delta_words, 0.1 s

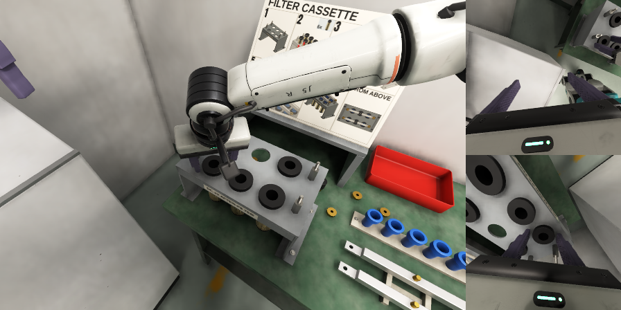R -46 407 322, -7 95 32, -98 0 -20, 71. L -370 164 273, 0 100 0, 100 0 -5, 128. Base. Head 3 49. Camera 592, 0 76 65, 100 0 0

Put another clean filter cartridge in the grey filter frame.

R up 21 tipaway 0 close 1 L right 0 B500500500 E501500
